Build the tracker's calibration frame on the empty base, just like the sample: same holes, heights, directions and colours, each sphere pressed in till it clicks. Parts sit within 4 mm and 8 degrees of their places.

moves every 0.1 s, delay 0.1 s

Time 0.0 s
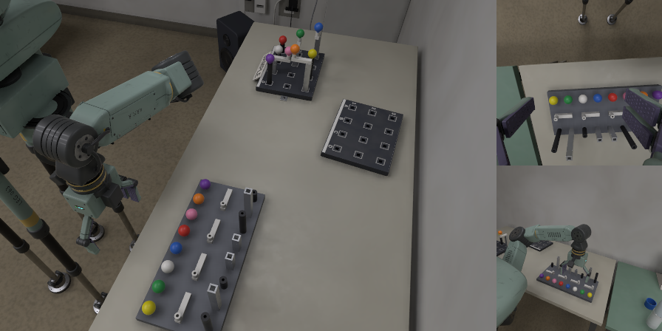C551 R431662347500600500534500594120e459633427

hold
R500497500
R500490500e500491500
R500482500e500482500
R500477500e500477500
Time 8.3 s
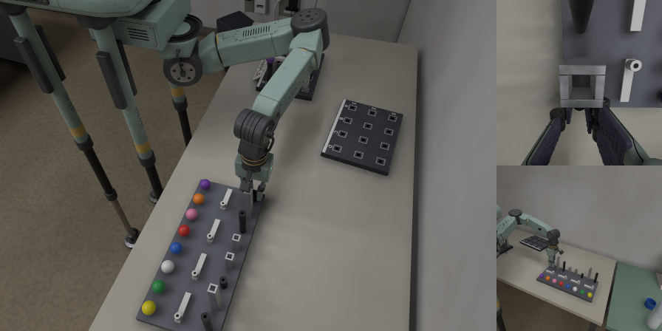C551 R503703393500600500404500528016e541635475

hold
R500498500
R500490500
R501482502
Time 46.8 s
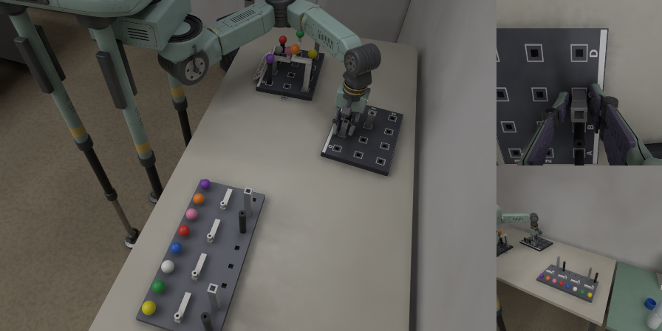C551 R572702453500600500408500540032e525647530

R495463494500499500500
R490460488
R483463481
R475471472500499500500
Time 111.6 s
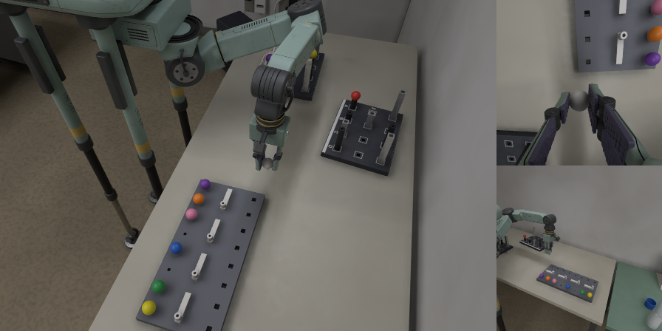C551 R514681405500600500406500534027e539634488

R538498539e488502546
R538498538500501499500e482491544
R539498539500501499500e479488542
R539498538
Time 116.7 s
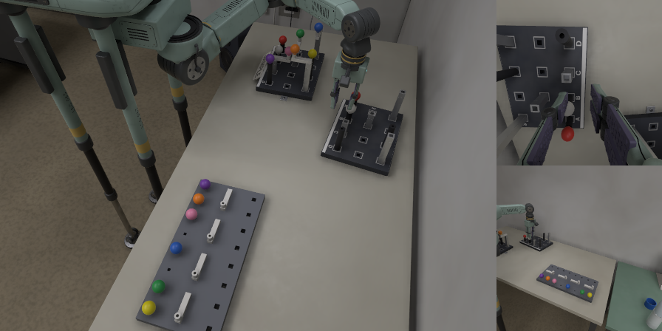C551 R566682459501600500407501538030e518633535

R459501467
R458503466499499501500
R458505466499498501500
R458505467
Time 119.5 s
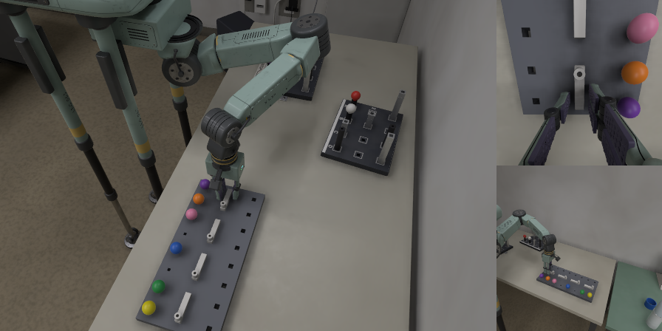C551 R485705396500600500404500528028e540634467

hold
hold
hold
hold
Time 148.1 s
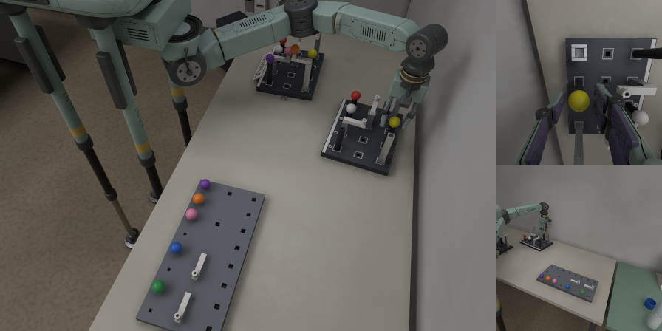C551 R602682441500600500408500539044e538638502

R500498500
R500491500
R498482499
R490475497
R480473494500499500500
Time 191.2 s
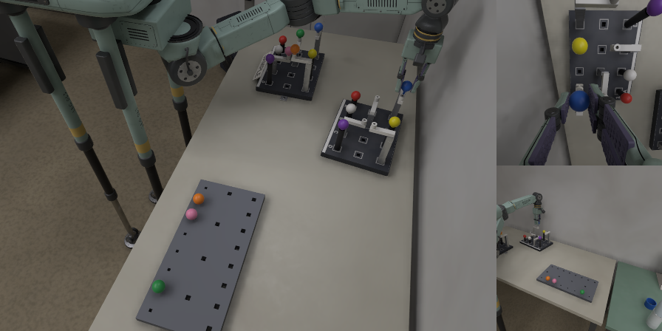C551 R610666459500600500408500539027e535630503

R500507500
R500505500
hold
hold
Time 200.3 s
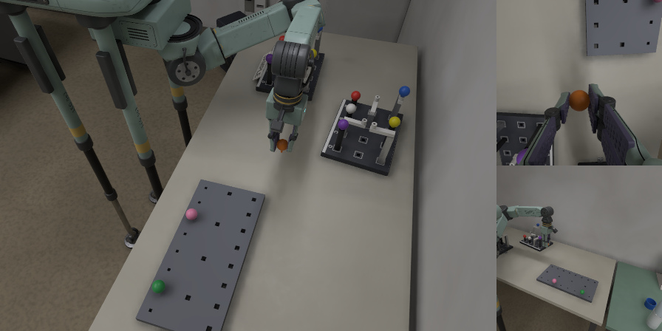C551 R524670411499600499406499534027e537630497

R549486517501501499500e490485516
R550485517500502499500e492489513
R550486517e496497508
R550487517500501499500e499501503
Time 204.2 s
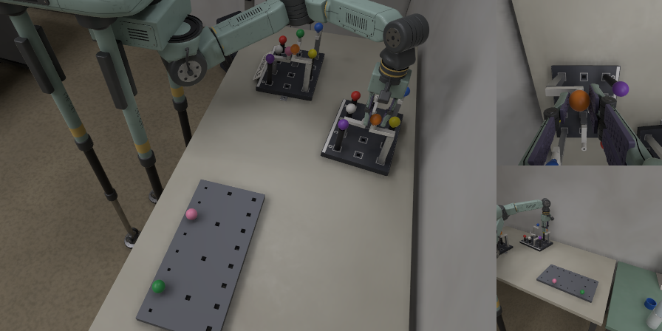C551 R584670431500600500408500539032e535630504

hold
hold
hold
R500498500
R499490499
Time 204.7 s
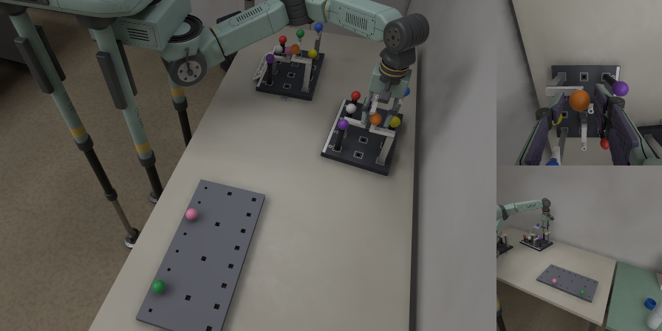C551 R584670431500600500408500539044e535630504

R497481497
R489476492
R480476485500499500500
R468482476
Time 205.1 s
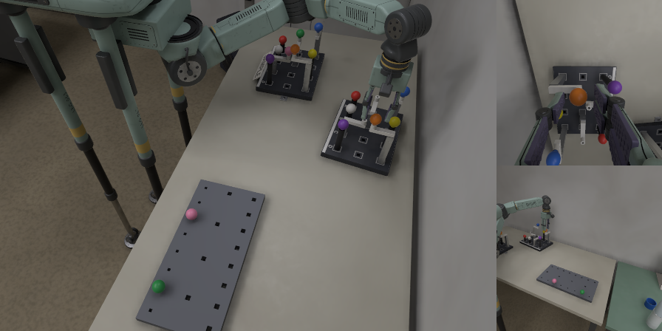C551 R582663429500600500408500539044e534627502

R461490470500499500500
R457498467500499500500
R456503467500499500500
R456507467500499501500
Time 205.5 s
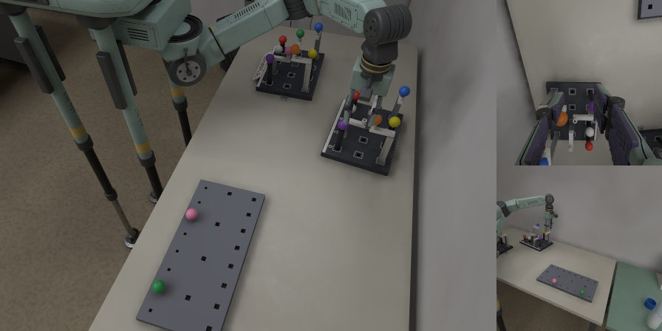C551 R566658417501600500407501538044e533622498

R456510467500499501500
R457511468
R456510467500499500500
R455510466
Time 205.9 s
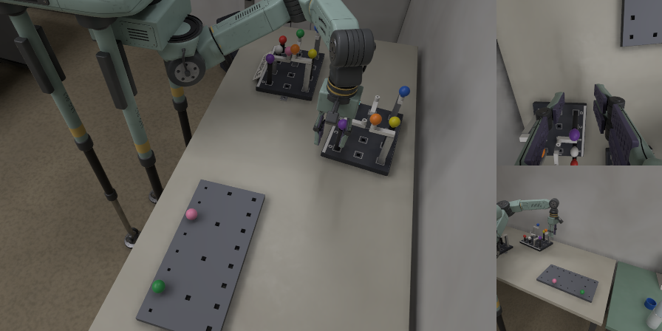C551 R547662404501600500407500536044e534621491

R455511466499499501500
R457511468499498501500
R456511467e506511463
R456510467e505514460
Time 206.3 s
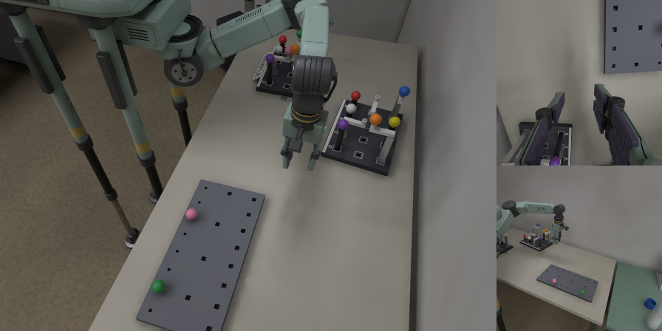C551 R527667389500600500406500534044e535619478

R457511467500499501500
R456511467
R456510467499499500500
R457511467499499500500e493508457
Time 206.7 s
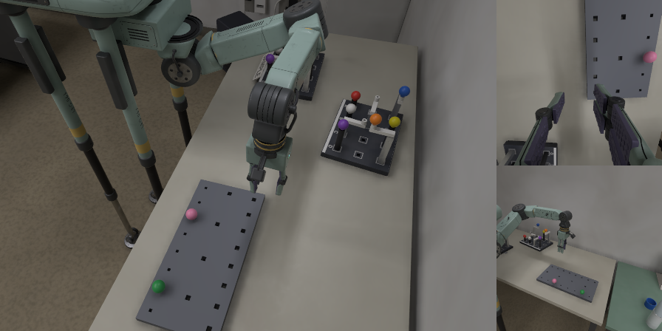C551 R508671375500600501406500533044e534621460

R458511468e493517454
R457513467499499500500e488513455
R456513467
R457513468500499500500
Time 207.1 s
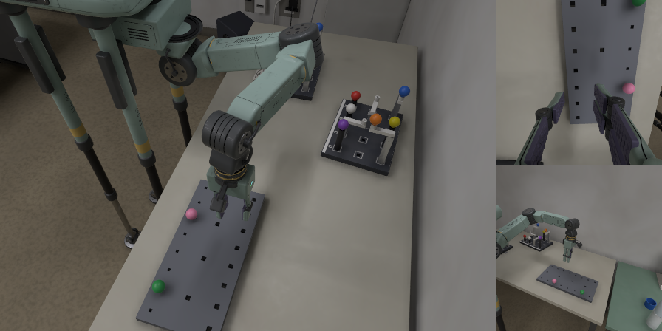C551 R489676361500600500405500532044e530626441

R457514468
R456515467499499501500
R458515468499498500500
R458518468
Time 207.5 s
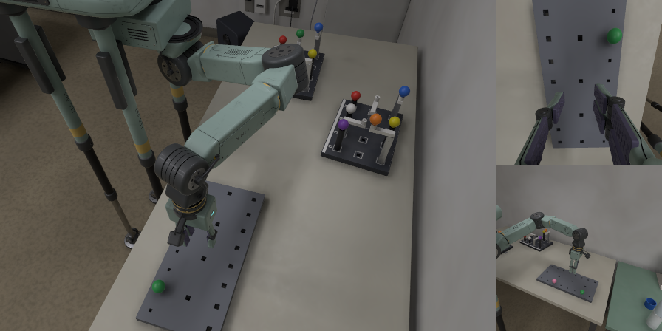C551 R470682347500600501405500530044e519627423

R459520469499499500500
R465522473
R473524479
R484524487
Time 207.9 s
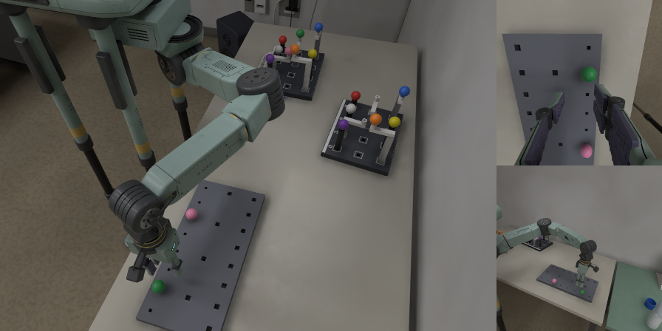C551 R453691335501600501404500528044e505632407

R495522495
R500513499
hold
hold
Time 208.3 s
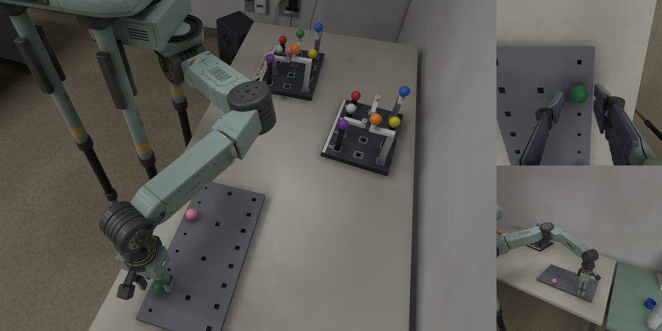C551 R448700331500600501404500528044e502637403

hold
R500506500
R500511500
R500512500
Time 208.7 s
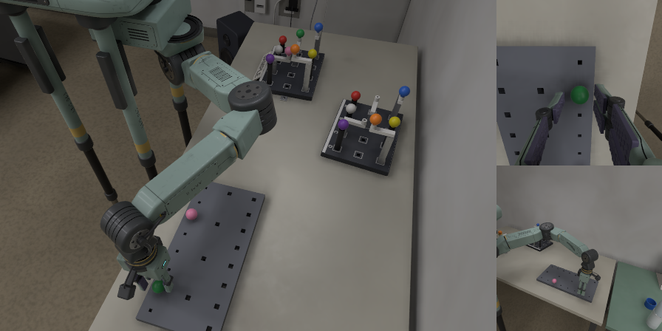C551 R448700331500600500404500528044e502637403

R500509499
hold
R500501500
R500500500500500500460
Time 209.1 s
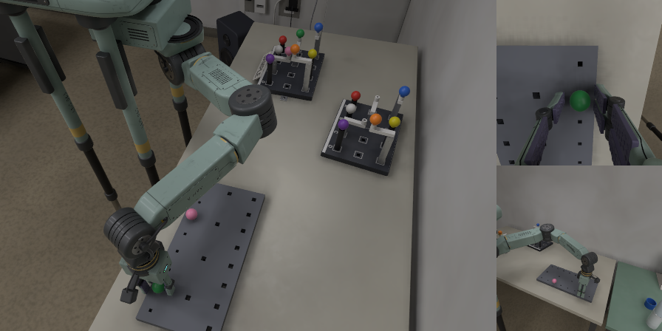C551 R448704331500600500404500528044e503639403

R500500500500500500460
R500500500500500500460
R500500501500500500463
hold
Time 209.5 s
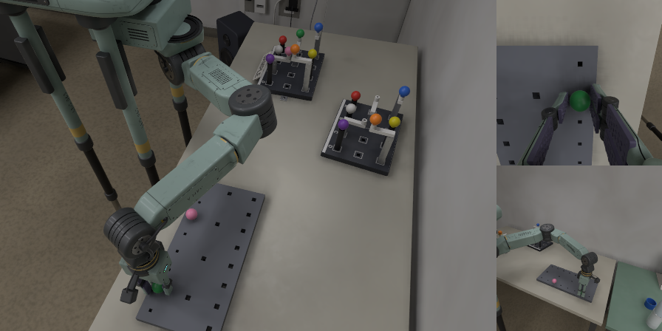C551 R448704331500600500404500529029e503639403

R500500500
hold
hold
R500499500
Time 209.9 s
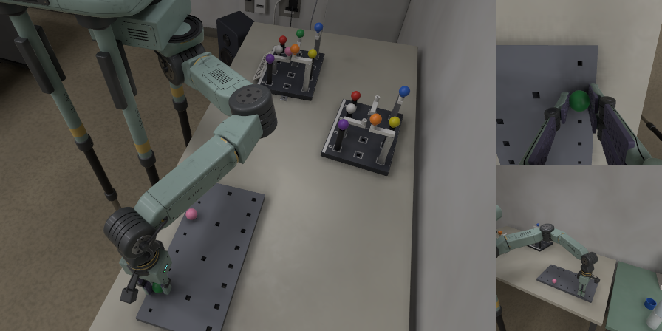C551 R448704331500600500404500528027e503639403

R500490500
R502480502
R509475509
R518473517
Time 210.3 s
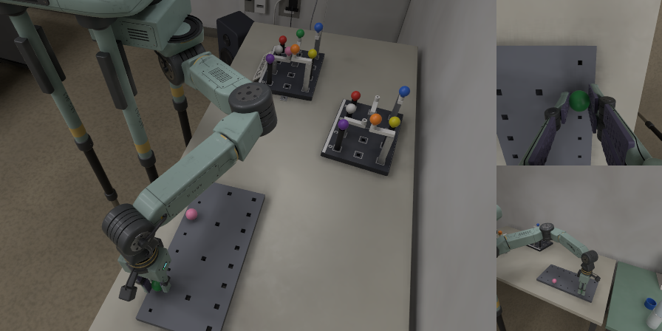C551 R448702331500600500404500528027e503637404

R528474527
R535476533
R538480537501501500500
R539483538
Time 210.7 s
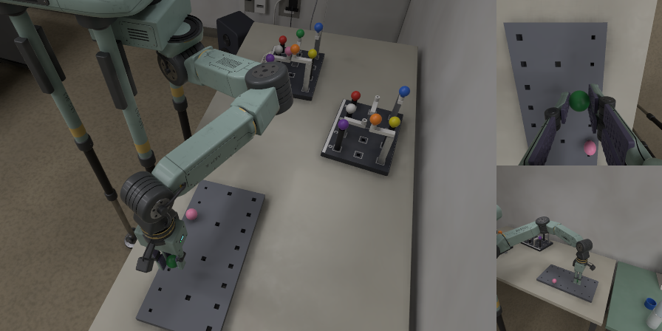C551 R460689342500600499404501528027e513630415

R539486538501501500500
R540486539
R540488538501501500500
R540489538
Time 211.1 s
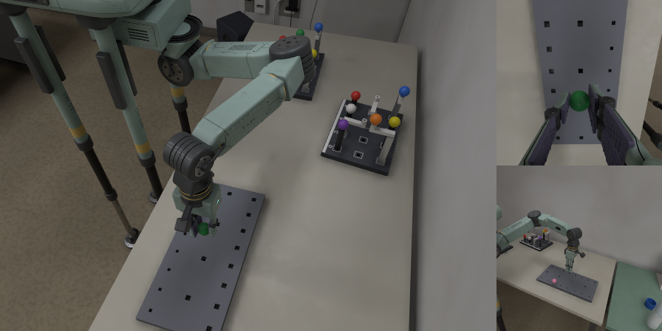C551 R477682358500600499405501530027e527626434

R540490539501501500500e520503548
R540490539
R541491539501501500500
R540491538
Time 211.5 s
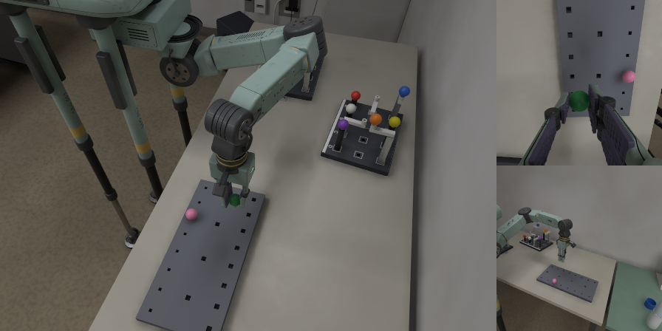C551 R494678375500600499405501531027e535626455

R541491539501501500500
R540491539
R540492539501501500500
R541492539
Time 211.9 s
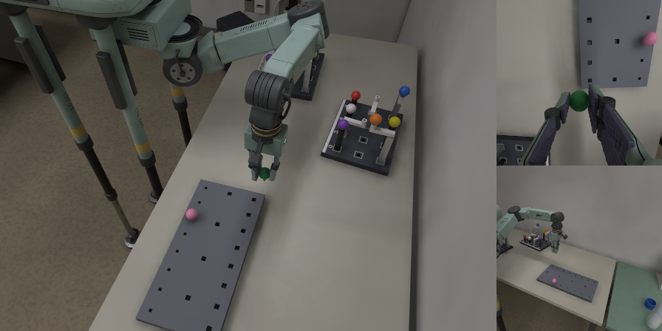C551 R511674391500600499405500533027e539628476

R542493540501501500500
R541493539e492500543
R541493539500501500500e487493542
R541493539
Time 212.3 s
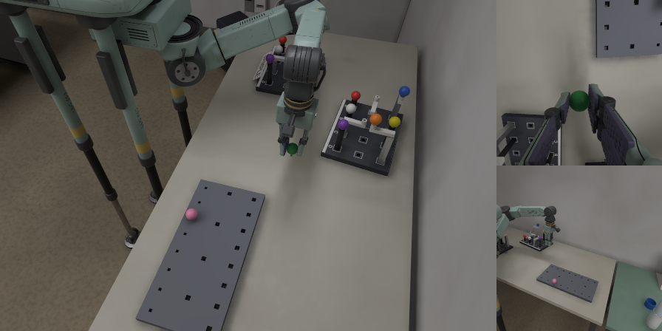C551 R529671408500600500406500534027e537630496

R541494540
R540494539501501500500e485492530
R540494539e483488528
R540494539500501499500
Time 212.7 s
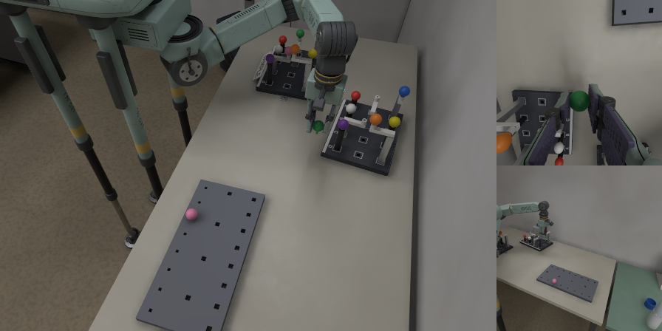C551 R547668425499600500406499535027e531629511

R541496539500501499500
R541496539
R540497538501501499500e489492513
R540498539e489490511
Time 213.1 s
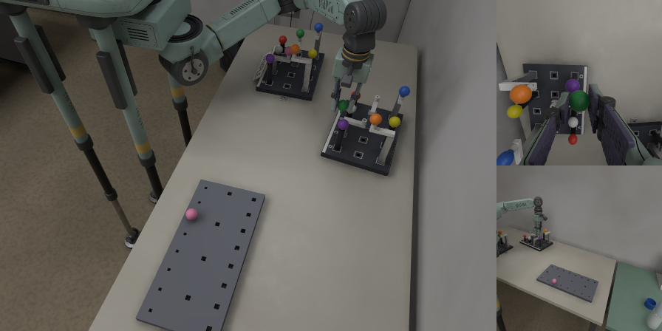C551 R565665442499600499407500537027e527630520

R540499539500501499500e494498508
R541501539
R541504538
R539507537501501499500
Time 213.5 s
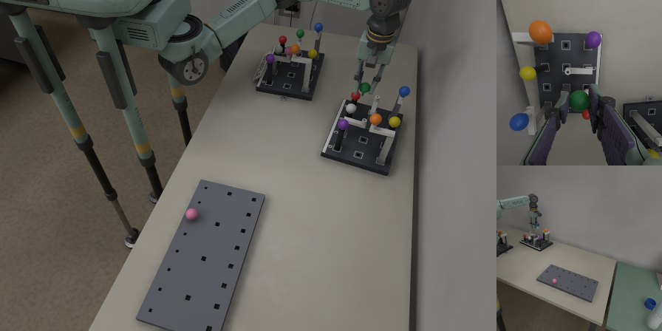C551 R582665459499600499408500538027e524628524

R533512532
R526517524
R515521513
R506521504
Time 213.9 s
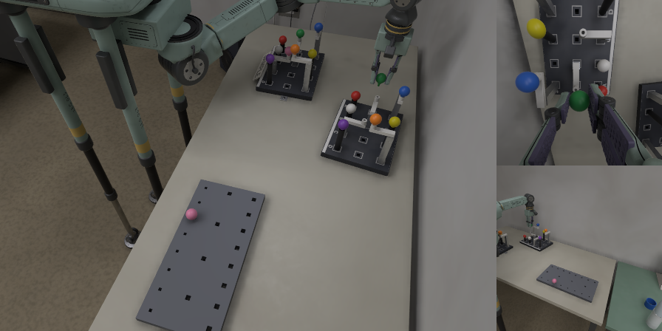C551 R597670473500600500408500539027e526632524

R502514500
hold
hold
hold
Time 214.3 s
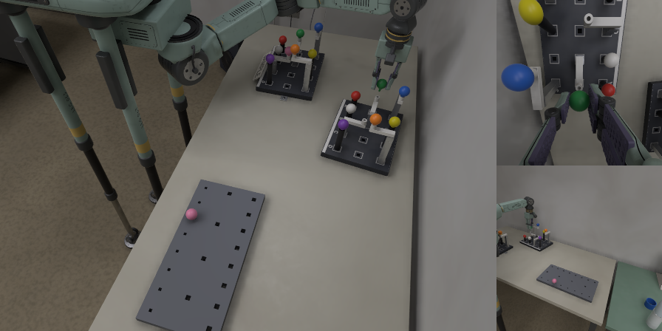C551 R598676474500600500408500539027e526635525

hold
R500506499
R500512499
R500512500
R500508500
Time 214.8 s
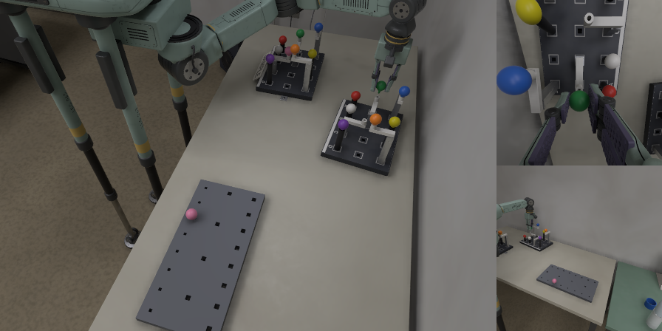C551 R598678474500600500408500539027e526636525

R500508500
R500508500
R500505500
hold
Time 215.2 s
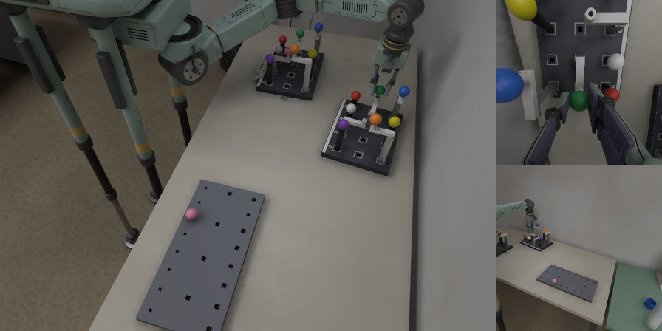C551 R598682474500600500408500539027e526638526

hold
R500503500
R500505500
R500507500
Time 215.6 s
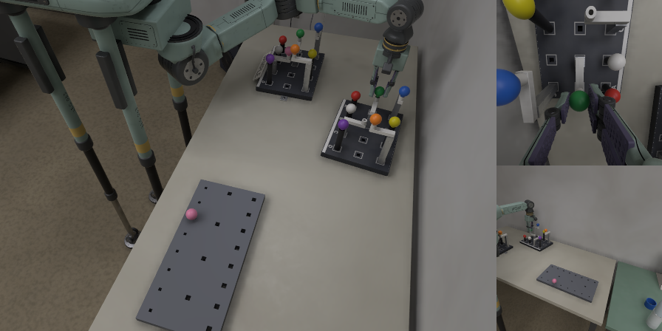C551 R598683474500600500408500539027e526638526

R500507500
hold
hold
R499501497
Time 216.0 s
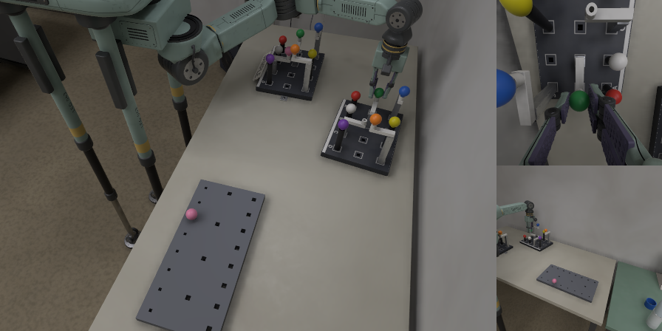C551 R598684474501600500408501539027e526639526

R499499496
R499499498
R500500501500500501517
hold
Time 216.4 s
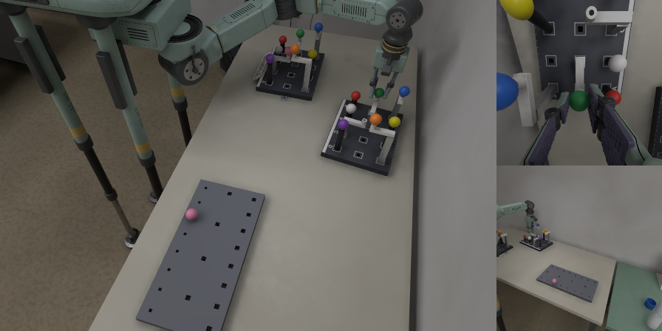C551 R598683473501600500408500539027e526638526

hold
R500500500
hold
hold
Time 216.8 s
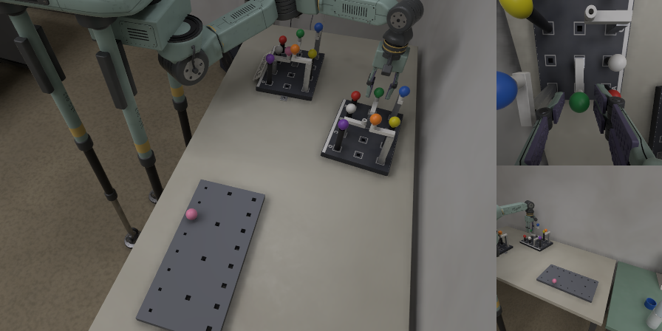C551 R598684474500600500408500539044e526639526

R500499500
R499491499
R497481498
R489474492
R479474485
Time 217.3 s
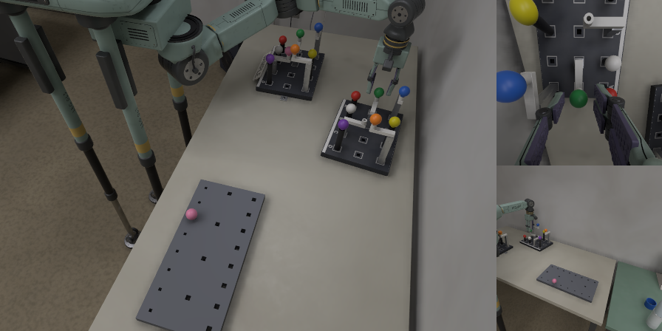C551 R597678473500600500408500539044e526637525

R468478477
R460483473500499500500
R456489469
R455494468500499501500
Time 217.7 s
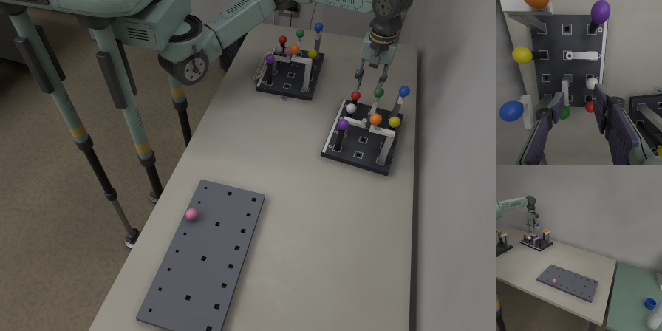C551 R582669463501600500408501538044e523631527

R456498469500498501500
R455499468
R454501467499499501500
R455502467499499501500
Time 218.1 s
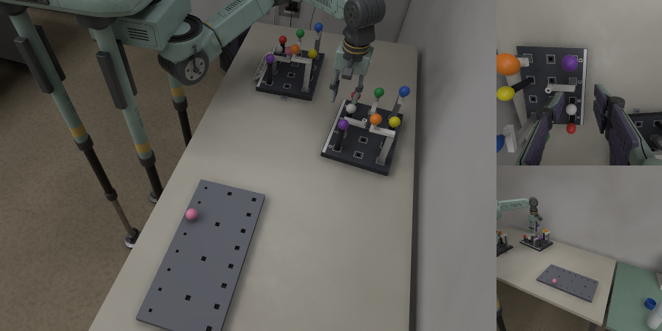C551 R563668449501600501407501536044e522627527

R456503468
R455504468499499501500
R455505468
R456506468500499501500
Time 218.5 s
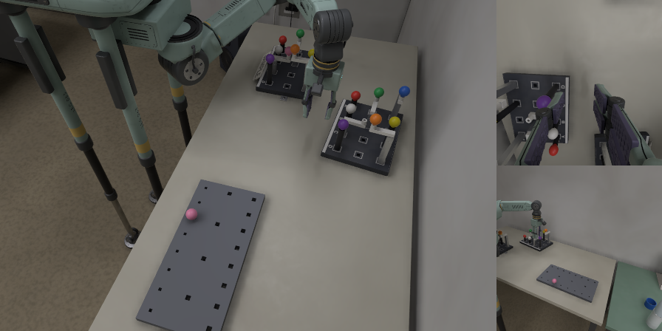C551 R543670436501600500406501535044e523624523

R456506468500499501500
R455507467499499501500e517504472
R456507468499499501500e519507469
R455508468499499501500e519507463
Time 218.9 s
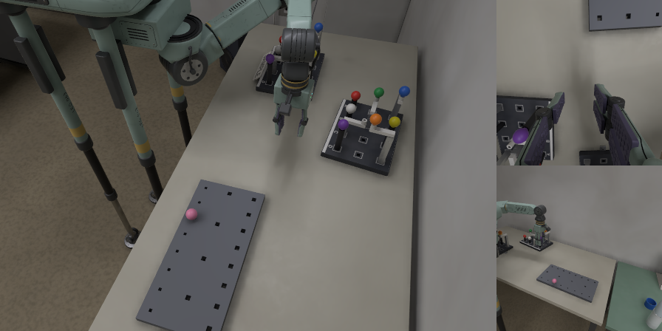C551 R524673422500600500406500534044e527622514

R456507468500498500500e518506459
R455508467e515503455
R457509469e514507452
R455510469499499501500e511506449
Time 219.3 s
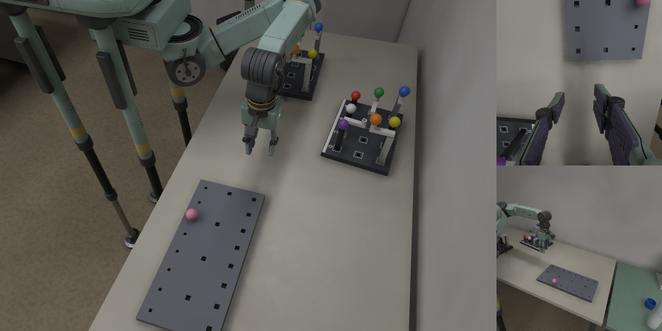C551 R505676409501600501405501532044e534623496

R456511469e505500448
R457511469500499500500e504506445
R457512469e500508442
R457515469499499501500
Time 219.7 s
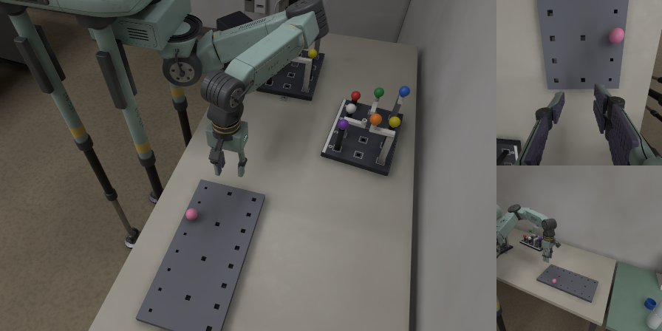C551 R486681395501600501405501530044e537625472

R459517470
R460520471499499501500e489509448
R466525475e492522452
R474528481499499500500e493522463
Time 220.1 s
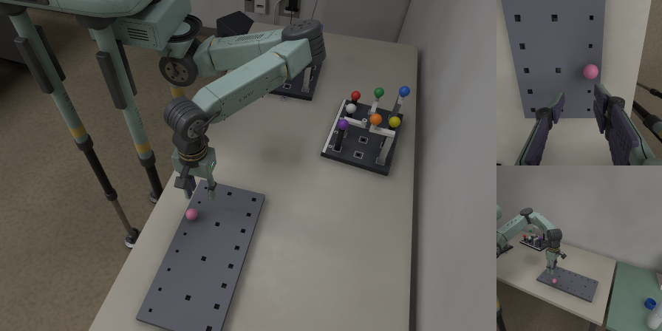C551 R468689383500600501404500529044e533626448

R485527489
R495522496
R500513499
R500504500500500501500
